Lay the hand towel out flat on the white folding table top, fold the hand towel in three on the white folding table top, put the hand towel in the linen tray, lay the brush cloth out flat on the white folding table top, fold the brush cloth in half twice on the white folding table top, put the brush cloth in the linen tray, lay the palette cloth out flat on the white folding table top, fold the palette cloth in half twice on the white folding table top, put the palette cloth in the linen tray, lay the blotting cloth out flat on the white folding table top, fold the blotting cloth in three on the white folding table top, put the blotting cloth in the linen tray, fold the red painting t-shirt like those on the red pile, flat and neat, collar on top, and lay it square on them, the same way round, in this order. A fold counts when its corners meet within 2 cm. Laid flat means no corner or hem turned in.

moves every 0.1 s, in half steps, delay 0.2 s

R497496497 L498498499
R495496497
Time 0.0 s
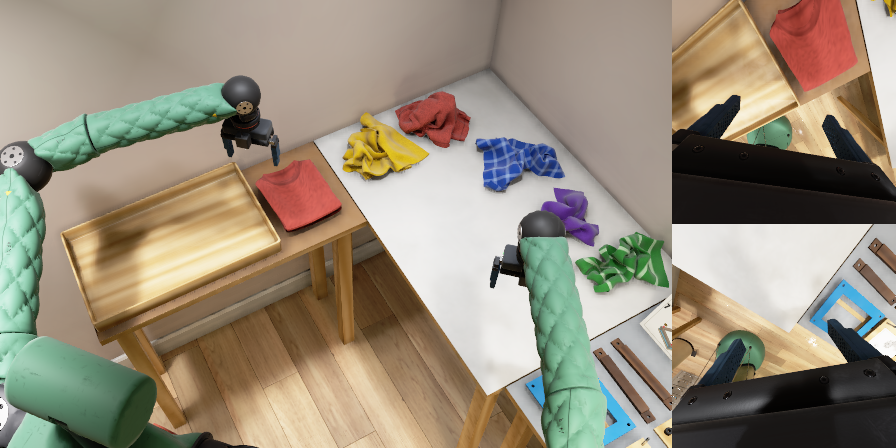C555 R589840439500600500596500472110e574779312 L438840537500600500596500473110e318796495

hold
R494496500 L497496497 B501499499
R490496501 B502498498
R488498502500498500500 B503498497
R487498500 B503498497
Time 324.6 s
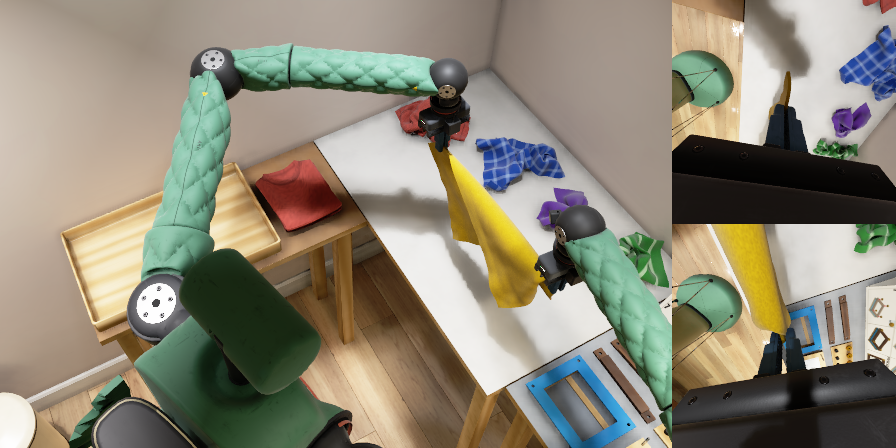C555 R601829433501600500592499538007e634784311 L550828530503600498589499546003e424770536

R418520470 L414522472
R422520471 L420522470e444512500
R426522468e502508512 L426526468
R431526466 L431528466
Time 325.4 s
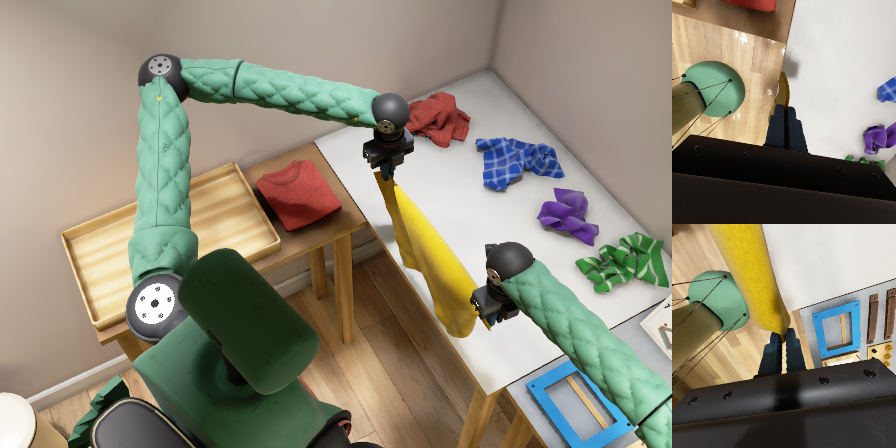C555 R570840420501600500592499538007e634787312 L519839518501600500589499546003e395774537

R484558488e502528506 L482556489
R492560494 L492560494e512524505
R499564496 L499562498
R504560501 L505560503502500499500
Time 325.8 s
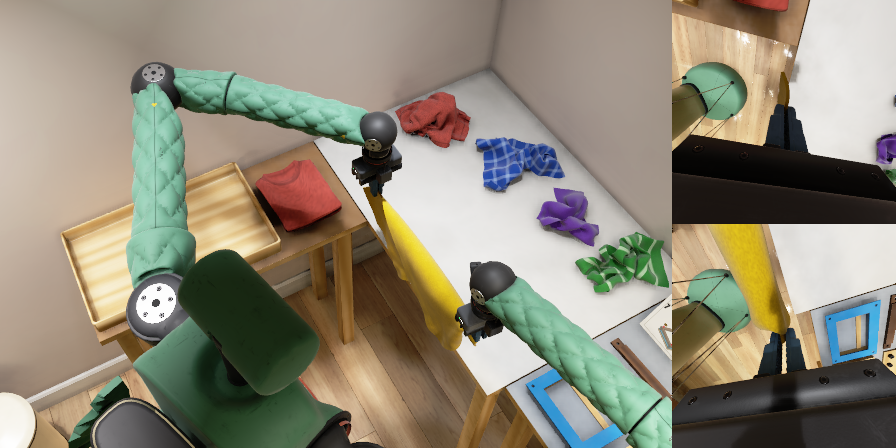C555 R565852417500600500592500538007e635792313 L513851515500600500589500546003e390780537

R512562505 L512562507
R521552513 L522554512
R530546516 L530546516e546518507
R537540518 L534542517
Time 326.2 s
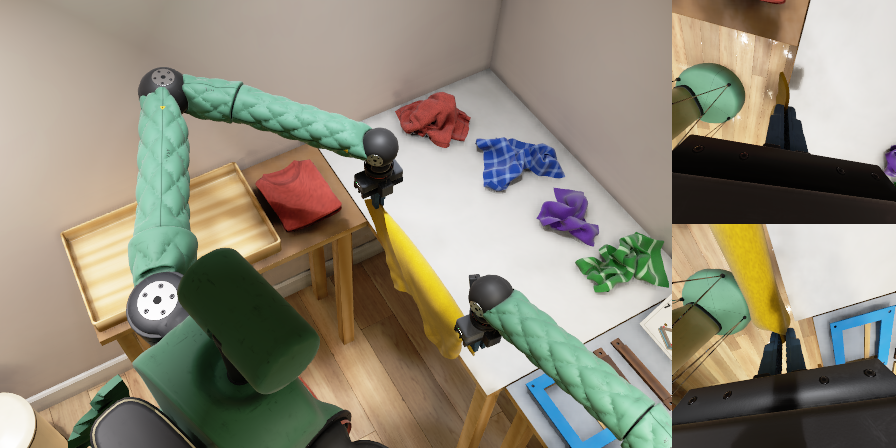C555 R566865419500600500592500538007e635798314 L515864516500600500589500546003e392785538

R537538518 L539538518
R537538520 L539542520
R540540521 L542540521
R540540521 L542540521
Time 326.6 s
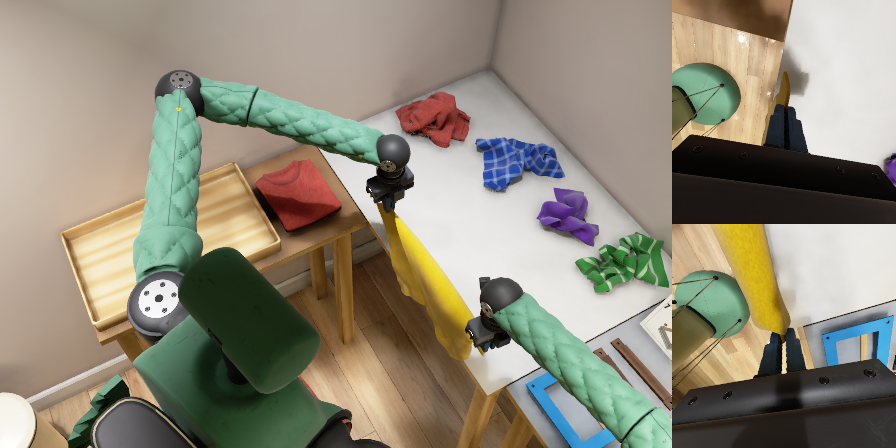C555 R573873422500600500592500538007e635802314 L522873520500600500589500546003e400788539

R542538521 L542536521
R544534520 L542532521
R544532520 L542530521e558518499
R541528519 L542528523
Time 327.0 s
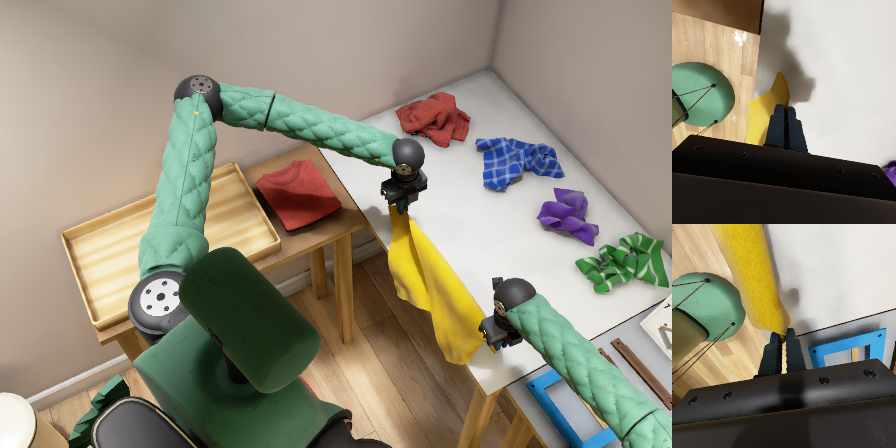C555 R583883428500600499592500538007e635806314 L532883525500600500589500546003e410793540

R541526519e501508516 L545524524
R541526519 L547522524
R542524521 L544522522
R542522521 L542522521
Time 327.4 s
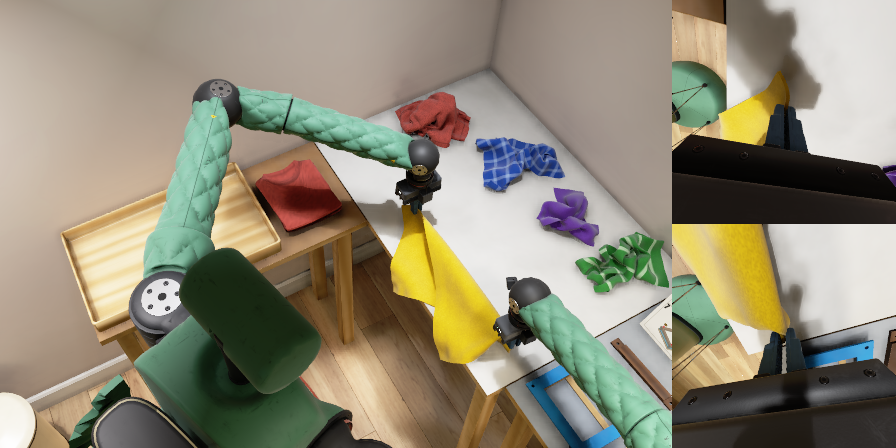C555 R593890432500600500592500538007e635808315 L542889530500600500589500546003e420796540

R542522523 L540524521
R540522521 L537524520e558520491
R527514513 L523516514
hold
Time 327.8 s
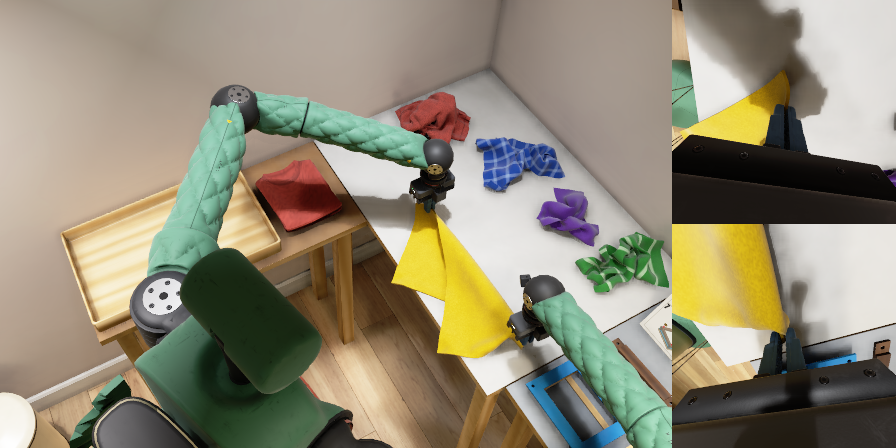C555 R602896437500600500592500538007e634810318 L551895535500600500589500546003e429800539

hold
R496494499
hold
hold
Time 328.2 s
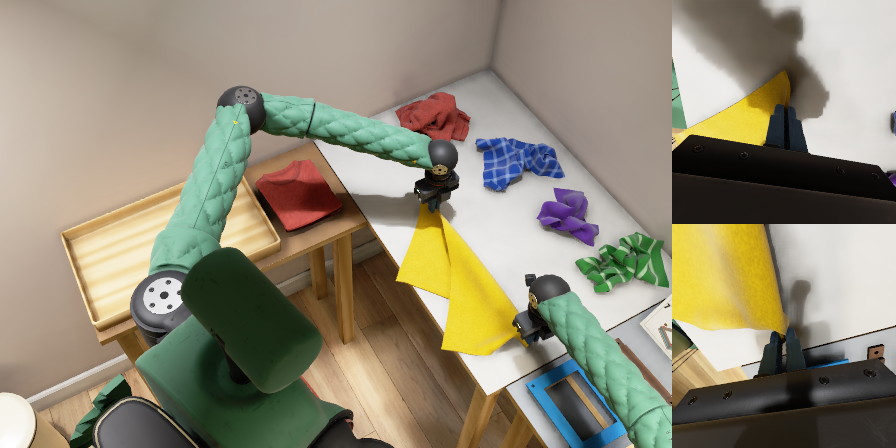C555 R604897438500600500592500538007e634811318 L554896536500600500589499546003e433800538

hold
R498498501 L498498501
hold
hold
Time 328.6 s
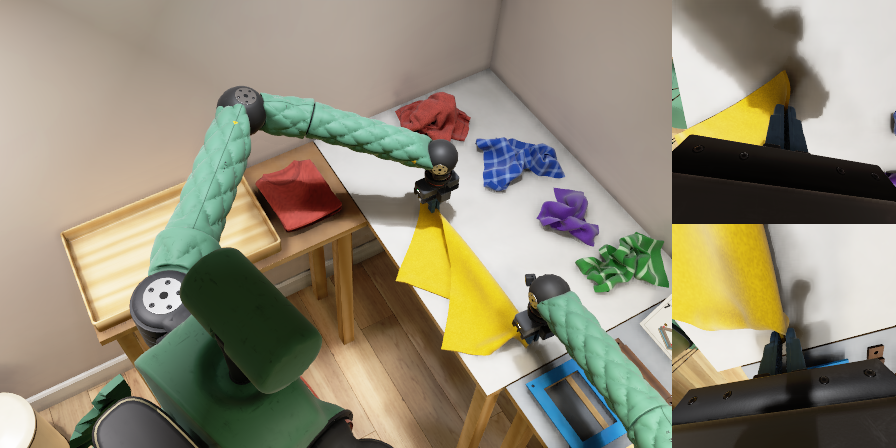C555 R604897438500600500592500538007e634811318 L554896536500600500589500546003e433800538

hold
R496500501500500500528
R494498502501500498533 L498498501
R490482501504500493500
R484466501508498485520
R471454502509496481500
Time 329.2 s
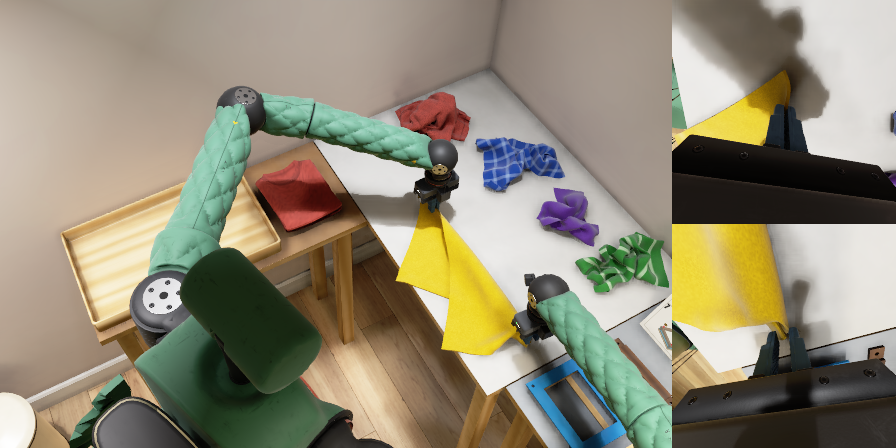C555 R604898438501600500592499538026e634811319 L554897536500600500589500546003e433800538

R459454502510496478506e502482520
R444466500511496476500
R431480500511496474506
R420490499511496474500
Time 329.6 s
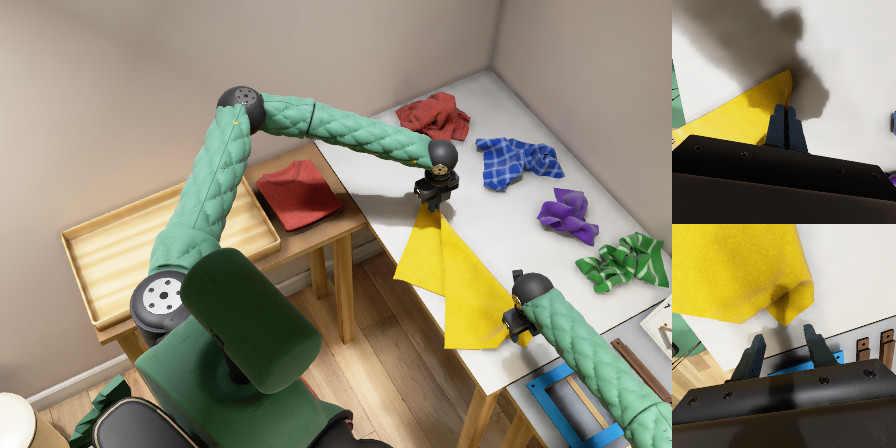C555 R599890439513599507591485539052e635808319 L554896536500600500589500546003e433800538

R412492499513496473506
R411494497513496473500
R410498494512496471506e492520584
R417504494513496473500
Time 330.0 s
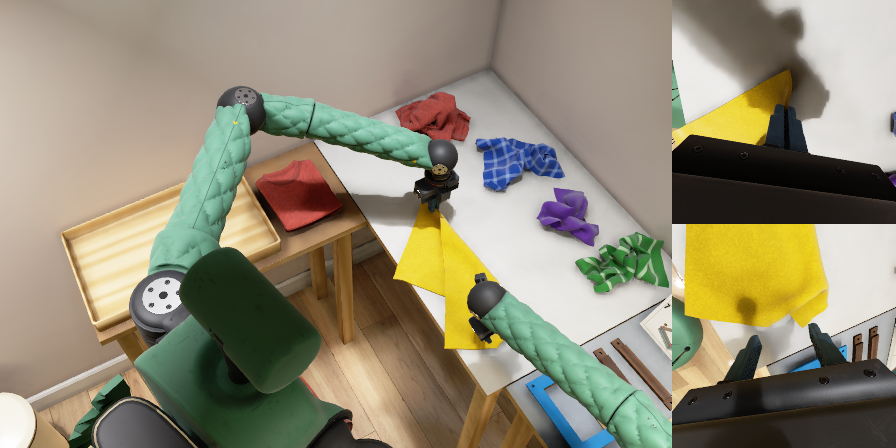C555 R583887439532594516585465540064e635809328 L554897536500600500589500546003e433800538

R419512495513496473500
R430526496511498474500
R439538498511498476500
R453550497512500478500e472552575
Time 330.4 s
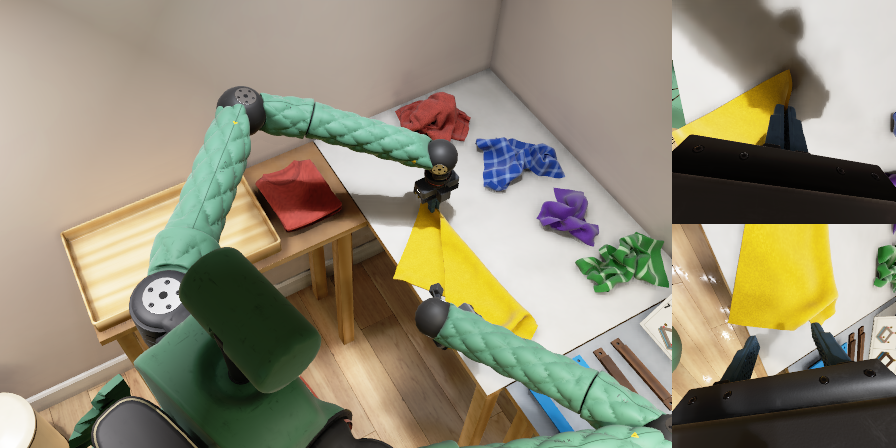C555 R566888438549583526574445538070e632814345 L554897536500600500589500546003e433800538

R464556498512500478500
R477554501509500483500
R489550503505500488500
R504544507502500493500
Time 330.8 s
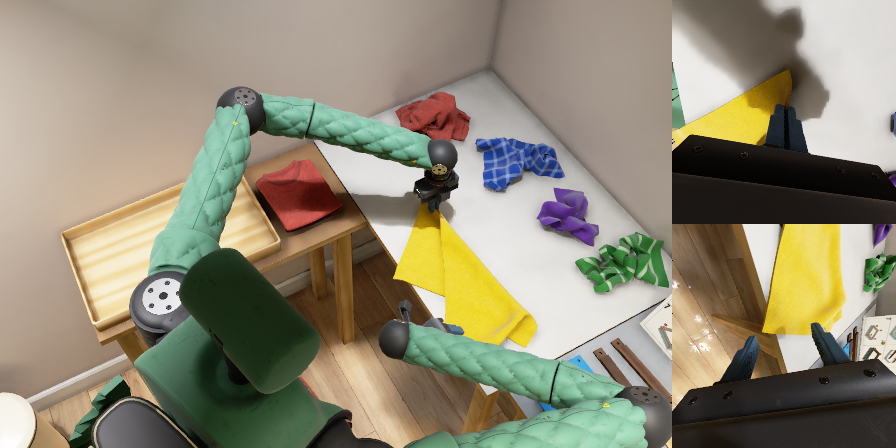C555 R555898438562571533563430532070e626826362 L553897536500600500589500546003e433801538

R518532511e498506499
R525520513
R527508515
R524498511
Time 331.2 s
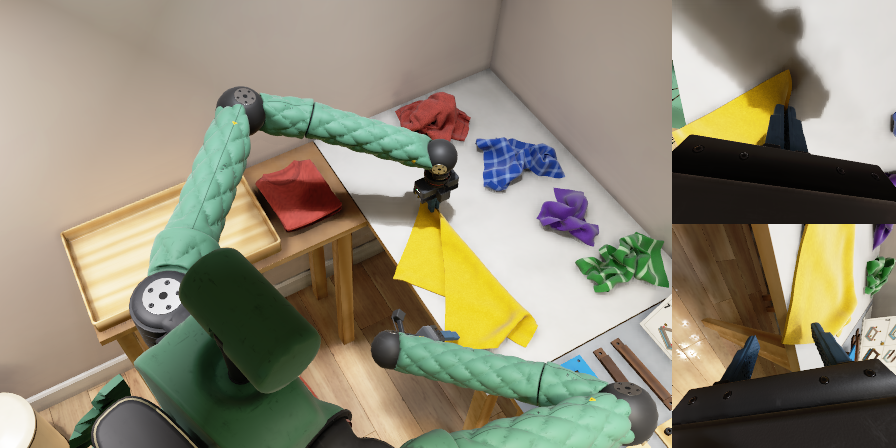C555 R555908440567566534559425531070e623832365 L553897536500600500589499546003e433800538

R521488508
R514482504
R507476502
R504472499e506478498
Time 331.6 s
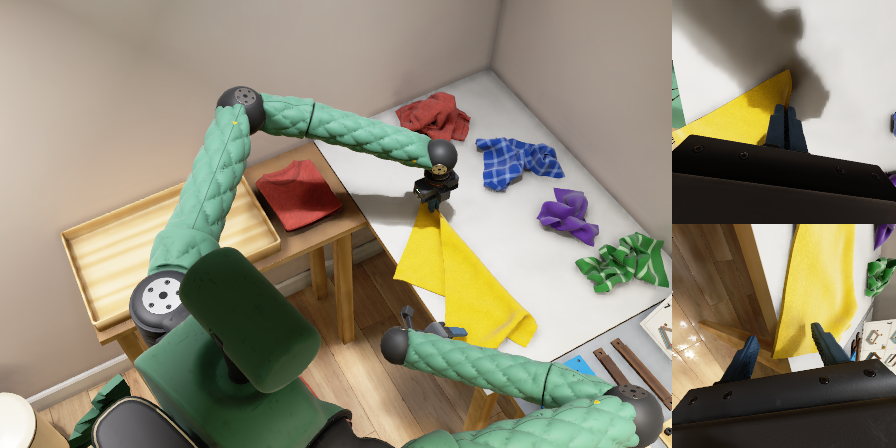C555 R561909443566567534559425531070e625830363 L553897536500600500589500546003e433800538

R502468499
R500470500
R499472498
R501480498
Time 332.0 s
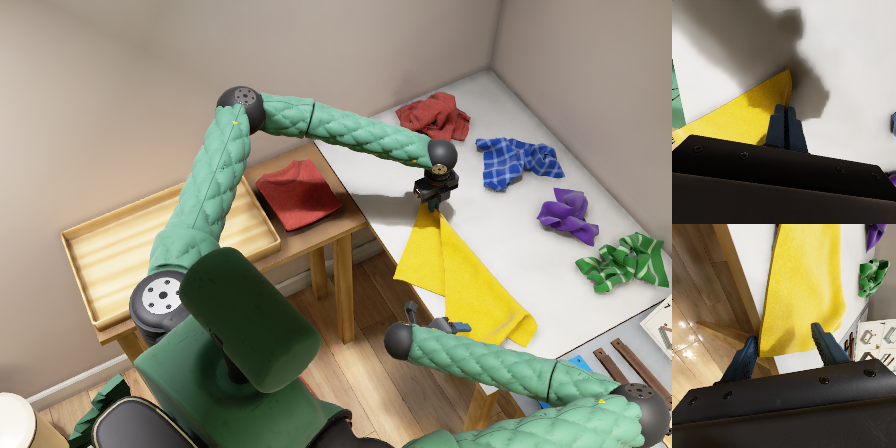C555 R562903443566567534559425531070e626826362 L553897536500600500589499546003e433800538

hold
R499498498
hold
hold
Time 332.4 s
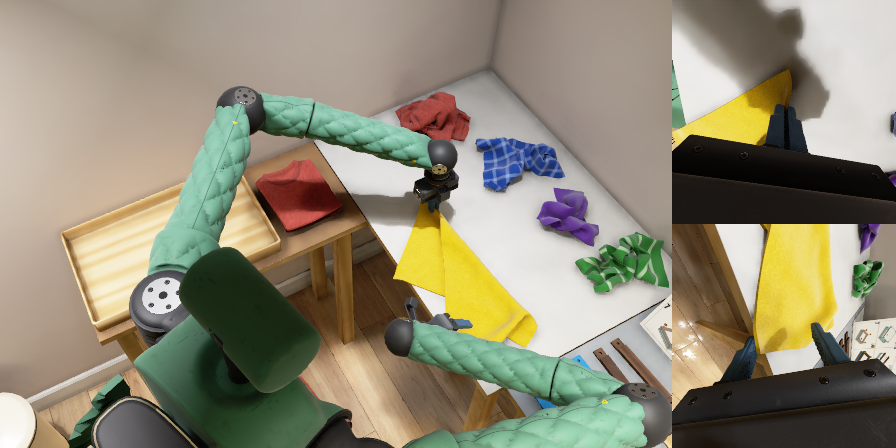C555 R562900443566567534559425531070e627824362 L553897536500600500589499546003e433800538

hold
hold
R501498496
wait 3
R495502497500500500486
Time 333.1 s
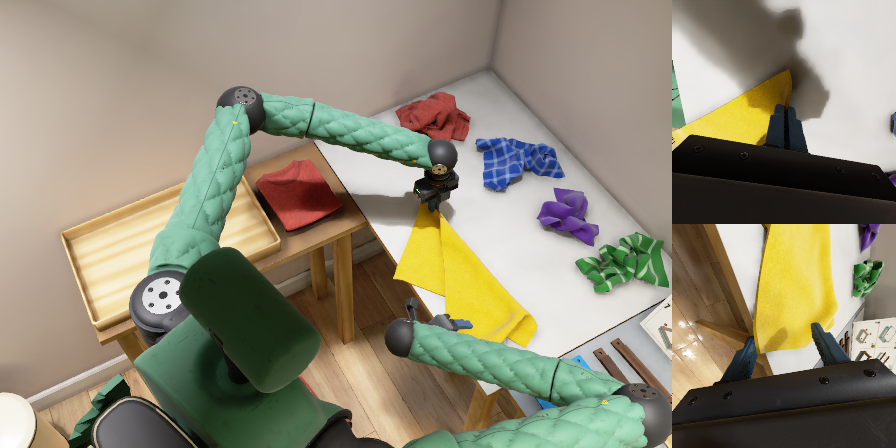C555 R562900443566567534559425531070e627824361 L553897536500600500589499546003e433800538

R490506495500500500472
R489508493
R489508493500500500466
R489508493
R489508493502500499486
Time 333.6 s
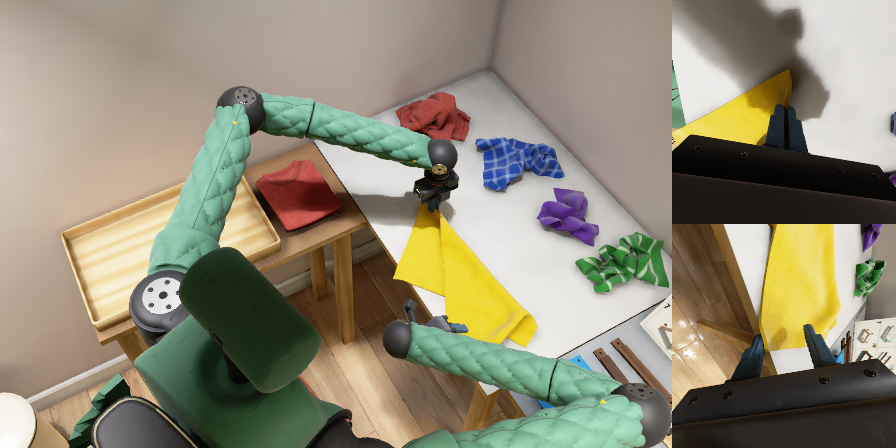C555 R561901442566567534559425531042e626825362 L553897536500600500589499546003e433800538

R489510493
R492510494500500500486
R492508494e498504507
R490506495
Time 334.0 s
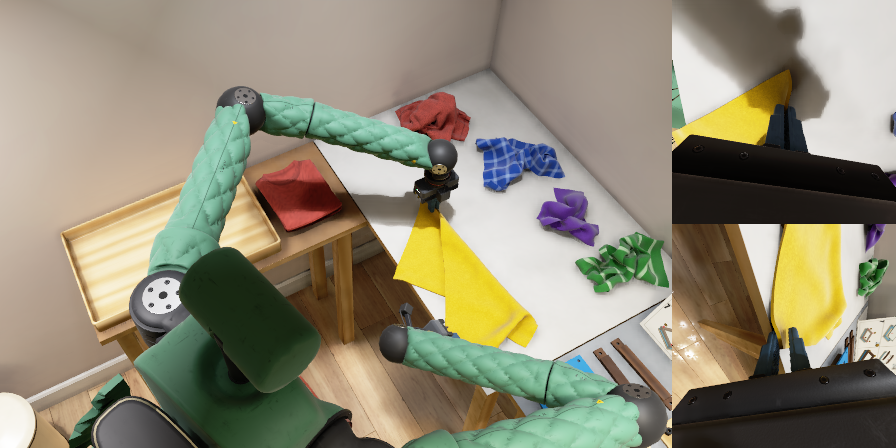C555 R559904441566566535559425530014e625828363 L553897536500600500589499546003e433800538

R493506496
hold
R499504496
hold
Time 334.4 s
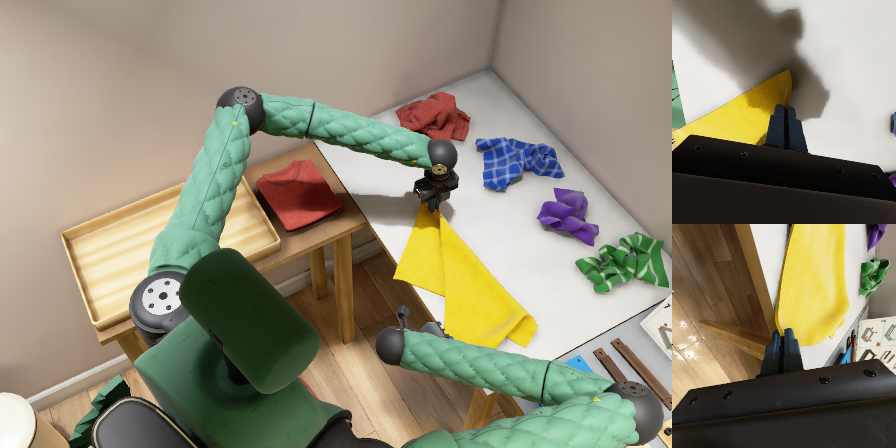C555 R557905441567566534558425530004e625829365 L553897536500600500589499546003e433801538

hold
R503488497500500506500 L499484498
R510470497499498511500 L499472498
R513460496500498513500 L499464496
R511456497502498512500e518462463 L496466495
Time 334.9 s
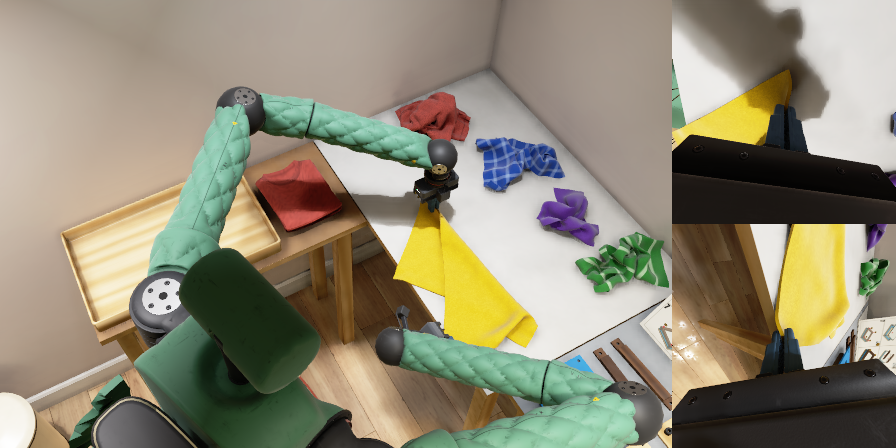C555 R558904441566566535559425530003e625829364 L553896536500600500589500546003e433800538

R511456497501498510500 L496464495
R512452498499498511500 L494462495
R515450495498496515500 L492458494
R517444495498496521500 L491452492
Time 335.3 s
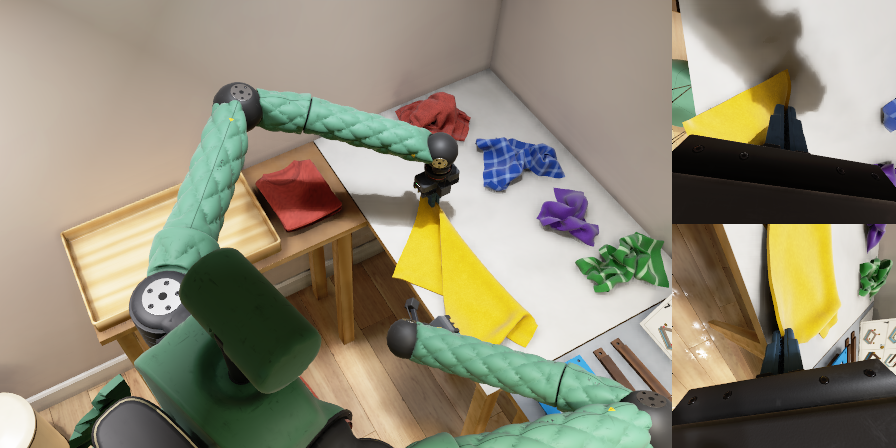C555 R560896440560572536565430531003e629821356 L553889536500600500589499546003e431797538

R519436494499496525500e520448427 L490446488
R521430494497496526500 L488442487e498478501
R523428493497496526500e514448423 L483440486
R523428493497496526500 L482440489e496476499
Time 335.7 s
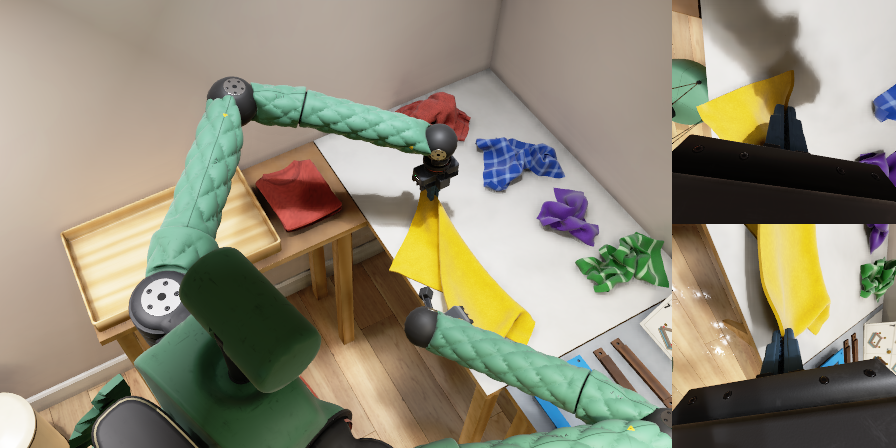C555 R564884440548580536573441534003e633812344 L552880535501600500589499546003e428793539

R523432493497494526500 L479444487
R524424497497494526500 L484432488
R521432494498496528500 L479438485
R519428494497496526500 L479434485
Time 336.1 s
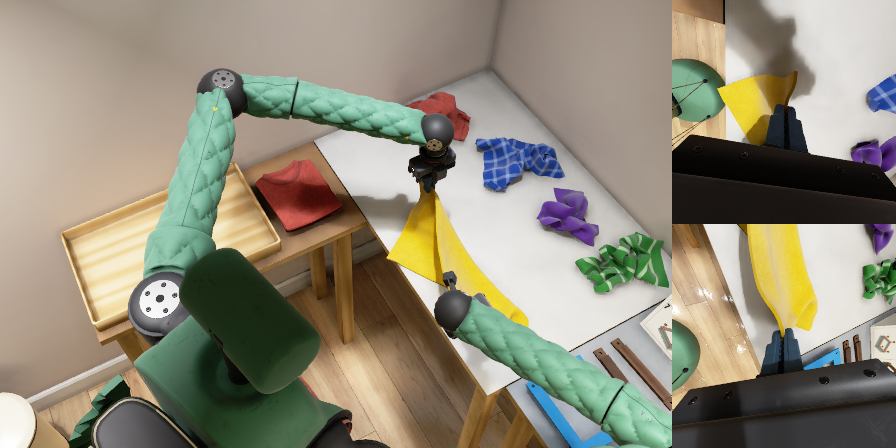C555 R569869439531588536581456538003e635801327 L548868532501600501589499546003e424786539

R519428494497496524500 L478430484
R517428495496496522500 L478428484
R514428492496496522500e495474464 L475424487e489470497
R514426490496496522500 L473424487
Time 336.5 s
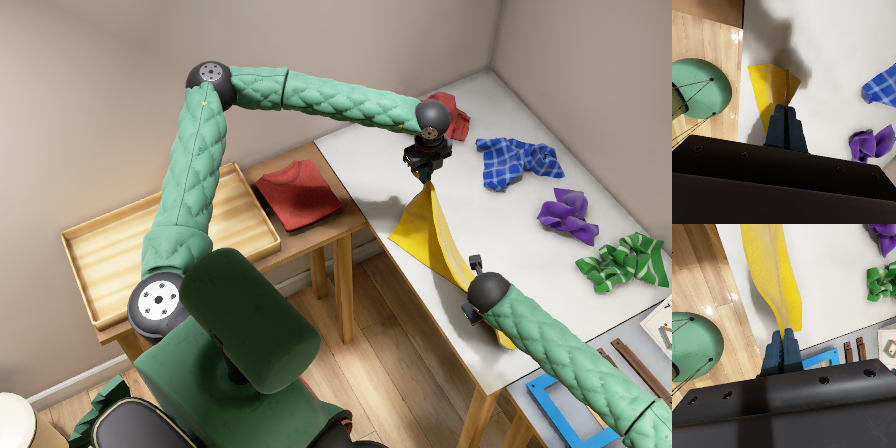C555 R574855438513593535587472541003e635794313 L544854529501600501589499546003e419781539

R514426490496496522500 L473424485
R514428492496496520500 L475428480
R515426493496496520500 L476426482
R515432495498498520500 L476430482e492472494
